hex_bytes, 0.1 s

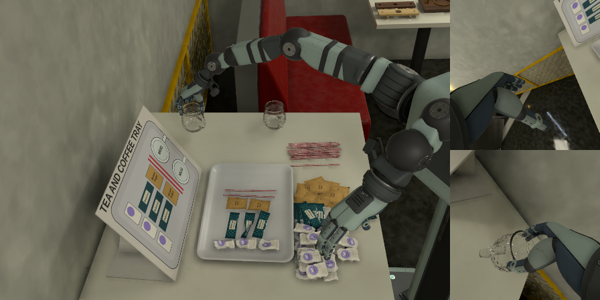R -185 953 1283, 0 100 0, -100 0 5, 59, tips 13 5 105, 20 76 105, 5 77 105, -8 34 50. L 165 698 530, 0 100 0, 91 0 42, 81, tips 13 10 103, 18 -89 104, 3 -89 105, -11 -90 102. Base. Camera 1065, -5 66 75, 100 7 0

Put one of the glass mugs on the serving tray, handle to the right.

7F77FD7F4800800800746800800800800800800800800800800800800800800800800800800000800800800800800800800800800800800800800800800
